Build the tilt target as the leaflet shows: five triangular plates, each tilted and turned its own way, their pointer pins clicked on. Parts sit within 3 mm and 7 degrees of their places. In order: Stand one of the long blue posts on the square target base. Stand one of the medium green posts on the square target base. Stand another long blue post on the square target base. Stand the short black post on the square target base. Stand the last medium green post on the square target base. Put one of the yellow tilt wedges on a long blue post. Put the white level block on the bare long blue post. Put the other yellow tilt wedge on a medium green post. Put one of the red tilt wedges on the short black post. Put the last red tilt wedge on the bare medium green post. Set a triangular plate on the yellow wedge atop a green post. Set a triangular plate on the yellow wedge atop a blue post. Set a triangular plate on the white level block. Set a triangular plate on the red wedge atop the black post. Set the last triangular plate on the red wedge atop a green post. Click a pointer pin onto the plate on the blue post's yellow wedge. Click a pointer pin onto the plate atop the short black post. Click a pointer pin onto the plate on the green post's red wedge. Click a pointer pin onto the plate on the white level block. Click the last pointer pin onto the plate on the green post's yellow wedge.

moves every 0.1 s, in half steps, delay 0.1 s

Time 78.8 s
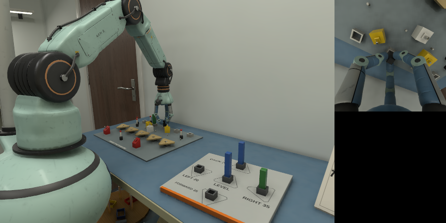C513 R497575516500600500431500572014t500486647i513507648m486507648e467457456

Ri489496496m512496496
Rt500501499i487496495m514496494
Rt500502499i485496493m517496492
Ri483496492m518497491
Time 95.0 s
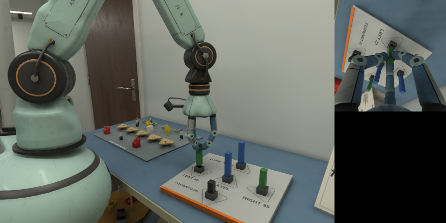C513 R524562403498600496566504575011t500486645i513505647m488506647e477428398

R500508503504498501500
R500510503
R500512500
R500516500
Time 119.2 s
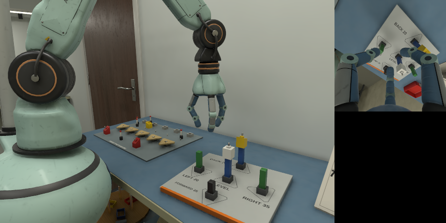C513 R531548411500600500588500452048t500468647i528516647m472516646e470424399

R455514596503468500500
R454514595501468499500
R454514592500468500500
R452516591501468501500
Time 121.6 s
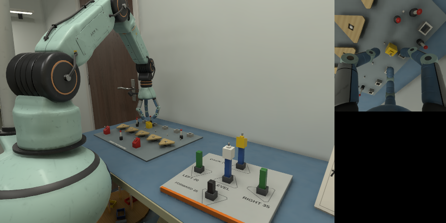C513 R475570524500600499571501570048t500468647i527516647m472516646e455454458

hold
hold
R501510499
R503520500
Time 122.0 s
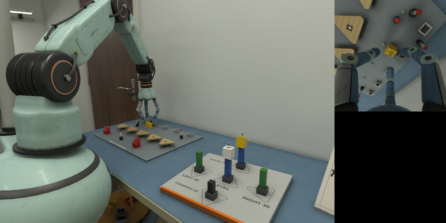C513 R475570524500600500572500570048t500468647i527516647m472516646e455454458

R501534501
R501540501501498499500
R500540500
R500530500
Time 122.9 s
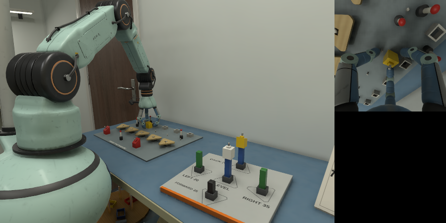C513 R476581524500600500571500571048t500468647i527516647m472516646e456460462

Rt500513500i489494500m510494501
Ri489494499m511494500
Rt500512498m507496499
Rt500513497i495497499m506497499
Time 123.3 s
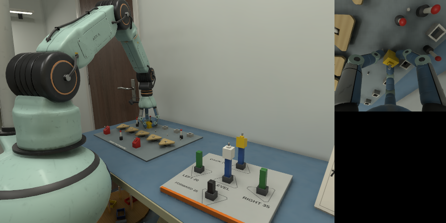C513 R476580524500600500571500571027t500478648i518510647m481511648e456460462

Rt500514496i492496499m509496498
Rt500515495i489496498m512495497
Rt500514493i487496496m514494495
Rt500514491i485496494m516494493
Rt500513490i483496492m517495492
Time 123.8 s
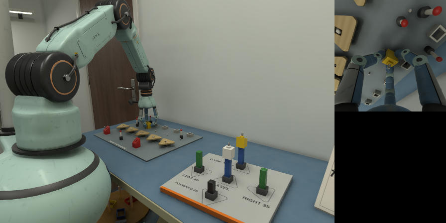C513 R475580523500600500571500571023t500481648i518509648m482509648e456460462

Rt500513489i483498492m518496492
hold
hold
R503486506
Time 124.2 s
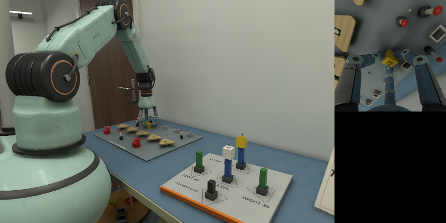C513 R475581524500600500571500571023t500479645i517508647m483508648e456460462

R506470503500502500500
R510464482500506500500t500495507i497499499m503500498
R517464457500512500500t500494508i495497498m505500497
R528470429500532500500t500493508i493496497m506500496
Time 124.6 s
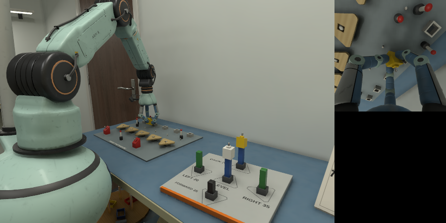C513 R477576523500600500572500569018t500488641i517510648m483509648e456456460

R536478409499554501500t500495503i491496495m508499495
R539484401499568501500t500498500i488496494m510499495
R535486402500574500500i486497494m512499496
R535486402499578499500
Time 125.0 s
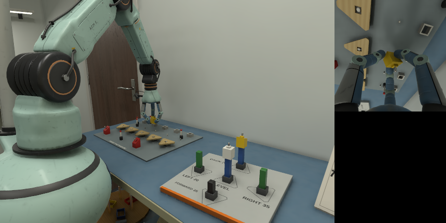C513 R483571505500600501592500540023t500479649i517507646m482509646e460445449

R536486401497578500500
R541486402499576501500
R542484406500576500500
R541486405499578499500
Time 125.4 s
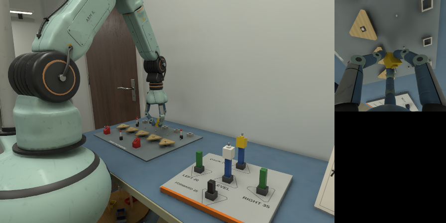C513 R491568483500600501599500483023t500480648i517506646m482510647e463437437

R539488406497576500500
R536486406499574501500
R536486406499576499500
R536486404499576499500
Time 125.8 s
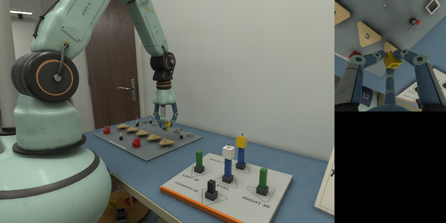C513 R500564463500600501573501432023t500480648i517506646m482510647e466431425

R539486404499576499500
R541486405499576499500
R541486405499576501500
R539486404499576501500
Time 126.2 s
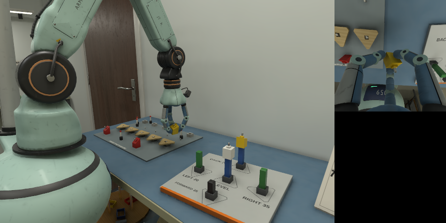C513 R508561442501600501524501403023t500480648i517506646m482510647e467426414

R538486405497576500500
R539484404499576499500
R541486405499572499500
R539492409497558500500
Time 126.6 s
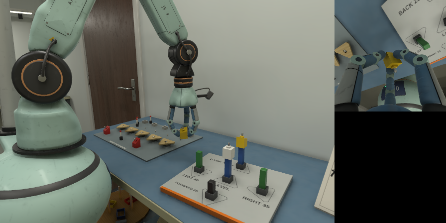C513 R516558421500600501466501406023t500480648i517506646m482510647e469424404

R536498418497542500500
R527512442499522499500
R514522469499508499500
R506518489
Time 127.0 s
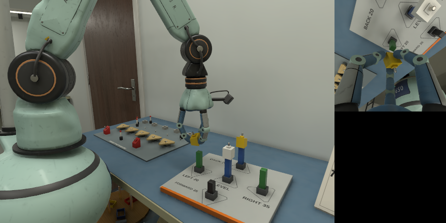C513 R523558404501600501437501422023t500480648i517506646m482510647e472425397

hold
hold
hold
R501500501497502503500
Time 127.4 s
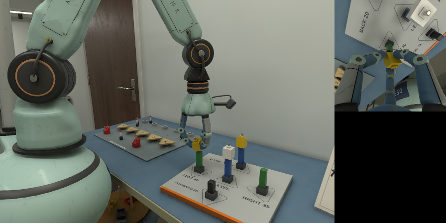C513 R523560402501600500437501423023t500480648i517506646m482510647e474426396

R501502501494504506500
R501502501492506509500
R503502503489508509500
R501504504489508509500
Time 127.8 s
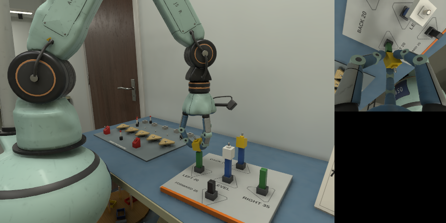C513 R524561402497600497435495425023t500480648i517506646m482510647e476427398

R501504504489508511500
R503504503489508511500
R503504503489508509500
R503502503489508509500
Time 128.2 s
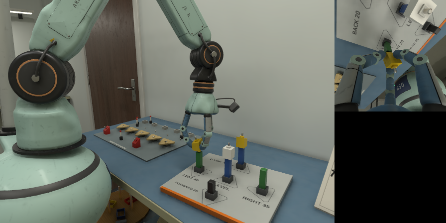C513 R524561403489599489431484430023t500480648i517506646m482510647e480430400

R503502503489508509500
R503504503487508507500
R503504503487508507500
R501504501489506509500
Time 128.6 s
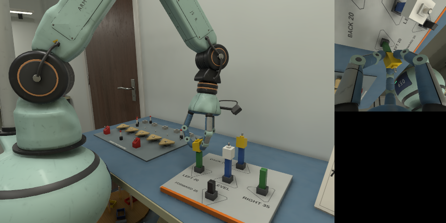C513 R524562403482597481428474436023t500480648i517506646m482510647e483433403

R501504501490506507500
hold
hold
hold
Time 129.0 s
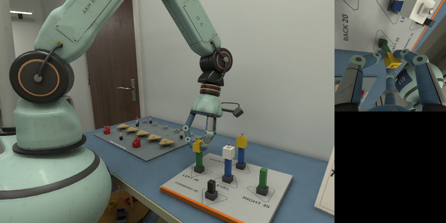C513 R524563403477594475427467441023t500480648i517506646m482510647e486436405

R501502501
R503504503
R501508501
R501512499
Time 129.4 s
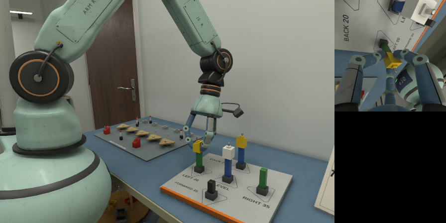C513 R525563403477594476427467441023t500480648i517506646m482510647e487436405

R500516500
R501516501
R501514501
R500512500
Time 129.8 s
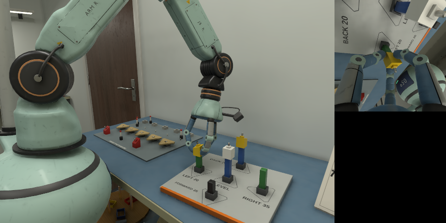C513 R525566403477594475427467441023t500480648i517506646m482510647e488438406

hold
R500504500
hold
hold
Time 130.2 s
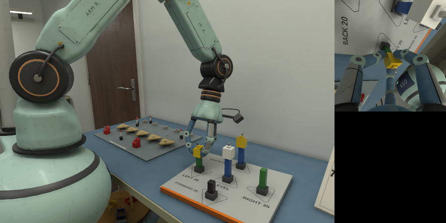C513 R525567403477594475427467441023t500480648i517506646m482511647e489438406

Ri499502501m503498500
Ri499501500m501499500
Rt500499500i501500500m499500500
Rt500496500i502501499m498502499
Rt500494500i503502499m496503499
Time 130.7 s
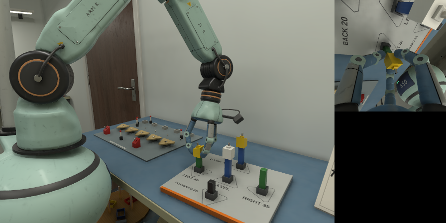C513 R525568403477594475427467441025t500480648i518507647m481510648e489439406

Rt500488499i510508499m489507499
Rt500491499i509508500m492505500
Ri506506501m496503500
Rt500499500
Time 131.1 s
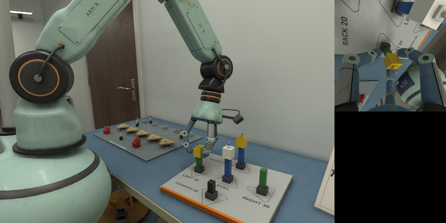C513 R525568403477594476427467441045t500469647i525513646m473516646e489439406

R500492500m501500500
R500478500i500501500
R494460506501498501500
R487444513
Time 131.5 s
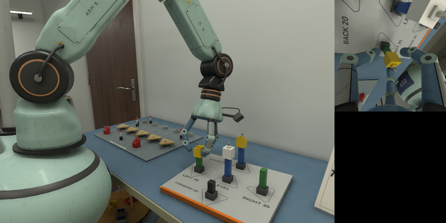C513 R525566404477594476427467441048t500468647i528515647m473516647e488437406

R470446530503492500500
R447460551506484503500
R431476567510476504500
R428490572511470503500
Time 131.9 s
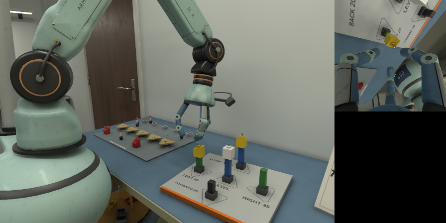C513 R518555410478595477431468435048t500468647i528516647m473516647e478430406

R431500572513466504500
R431506572513466504500
R431510570513466504500
R430510568514466503500
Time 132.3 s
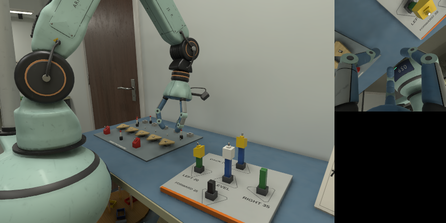C513 R504554426482596480450473418048t500468647i528516647m473516647e468426411

R430510568514466503500
R428510570513466501500
R430510571513466501500
R427508571511466503500
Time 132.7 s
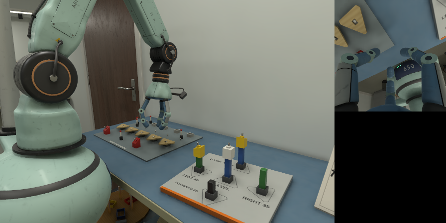C513 R488556441486598484473480406048t500468647i528516647m473516647e461425416

R430508568510466501500
R430508568511466500500
R430508568511466500500
R430510568511464500500
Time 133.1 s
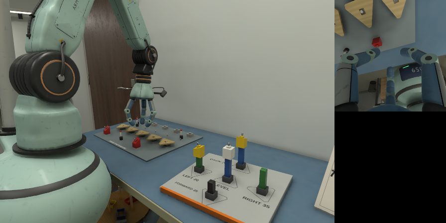C513 R473558456489599487498487401048t500468647i528516647m473516647e454424422

R431512570510464501500
R431512572510464501500
R431512572510464499500
R431512570510464499500
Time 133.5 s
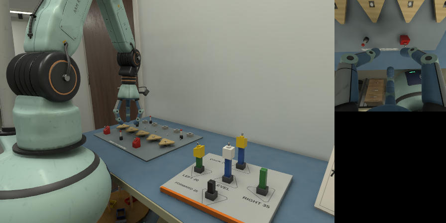C513 R458560471493599491525493403048t500468647i528516647m473516647e448426429

R428512570510466499500
R427512571508466497500
R425510575508464497500
R425508575507464499500
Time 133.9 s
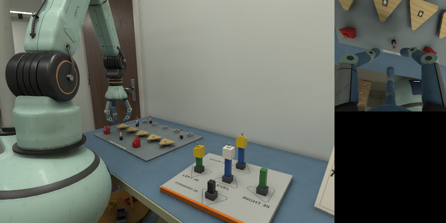C513 R443562486497600496549498413048t500468647i528516647m473516647e440430438

R430510571506470497500
R437516567504480499500
R452524551503488500500
R472530531
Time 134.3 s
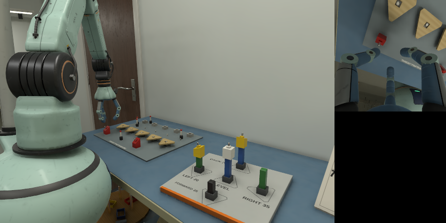C513 R428565502500600499567499426048t500468647i528516647m473516647e432436447

R487526513
R496514504
R500504500
hold
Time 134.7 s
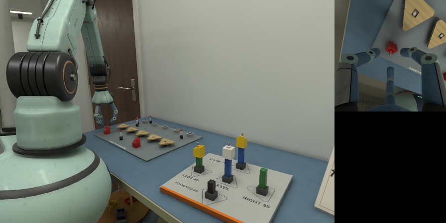C513 R424570506500600499568499427048t500468647i528516647m473516647e430440451

hold
hold
R503510500
R504522501
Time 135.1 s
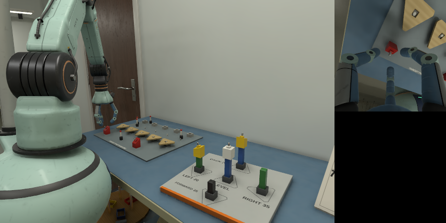C513 R424570506500600499568500427048t500468647i528516647m473516647e430440451

R504536501
R503544503
R501540501
R500530500
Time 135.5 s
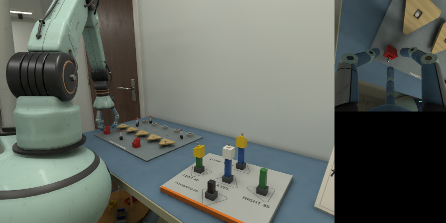C513 R425577506500600499568500427048t500468647i528516647m473516647e430444455

R500516500
hold
hold
hold
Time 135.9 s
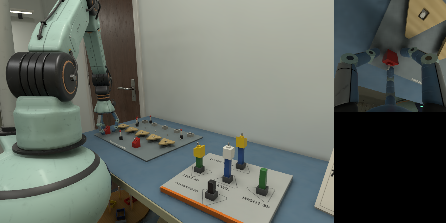C513 R425581507500600499568500427048t500468647i528516647m473516647e430447458

Rt500513500i489494501m510494501
hold
Ri489494500m511493500
Rm506496499
Ri494496498m506496498
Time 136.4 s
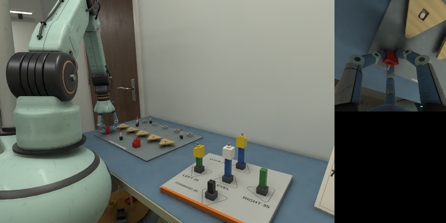C513 R425581507500600499568500427027t500480647i519511648m481511648e430447458

Rt500503499i491495496m509494496
Rt500504498i489494494m512493494
Rt500506497i486493493m515493493
Rt500507497i485493492m517493492
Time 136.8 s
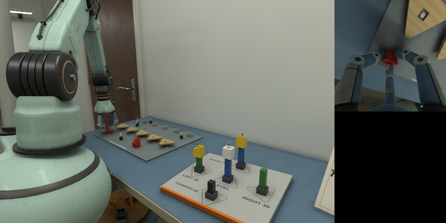C513 R425581507500600499568500427024t500479647i517509647m482509647e430447458

Rt500508496i483494491m519494491
hold
hold
R500484500
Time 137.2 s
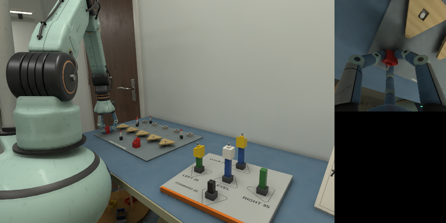C513 R425581507500600499568500427023t500480646i517508647m483509647e430447458

R501468499
R511450486501498499500
R525440469500498500500
R546444447
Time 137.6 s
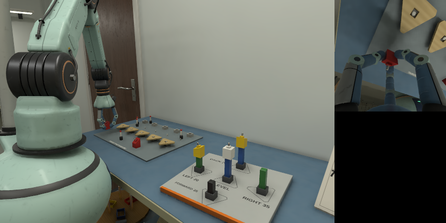C513 R427573505500600500569500428023t500480646i517508647m483509647e431442453

R565458429
R573472420500498500500
R576482420
R579488420497498500500
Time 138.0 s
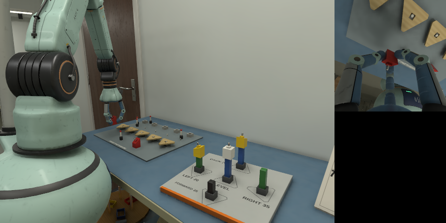C513 R441564489499600501570501428023t500480646i517508647m483509647e437431440

R579490420497496500500
R580490419
R579492418
R577492416499498499500
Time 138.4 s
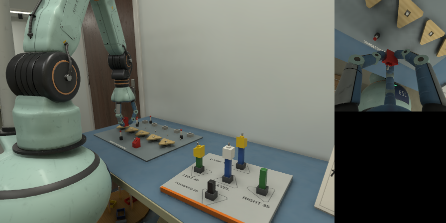C513 R458562472499600500571501429023t500480646i517508647m483509647e445426429

R576492415499496499500
R576492415
R572492416499498501500
R569494416
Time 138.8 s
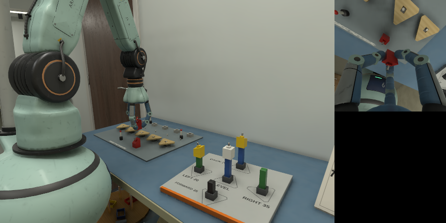C513 R474560453498600501572502431023t500480646i517508647m483509647e451422418

R567494415499496499500
R566494411
R563492408
R565492406497498500500
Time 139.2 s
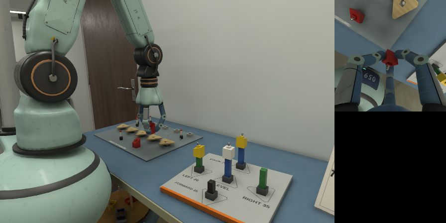C513 R488559434498600501573502432023t500480646i517508647m483509647e455420409

R566492408497496500500
R565492406
R562492406497498500500
R560492405
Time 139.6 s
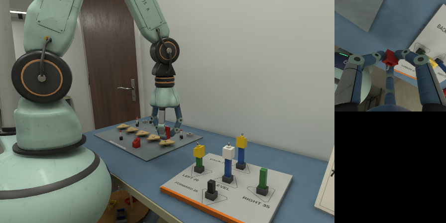C513 R501557414497600501575503433023t500480646i517508647m483509647e459420401

R559494404497498500500
R556494404
R556496404497496500500
R558500402
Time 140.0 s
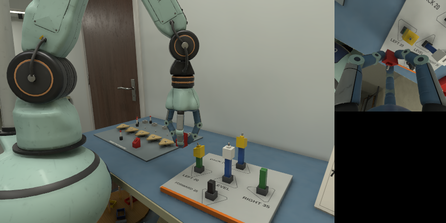C513 R513555393497600501575503434023t500480646i517508647m483509647e464421393

R560506405
R559522412
R551538426499498499500
R532546456
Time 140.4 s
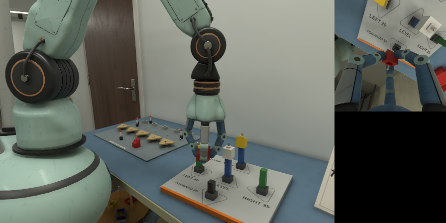C513 R525558374496600501576503435023t500480646i517508647m483509647e474425385

R513542482
R504526496
hold
hold
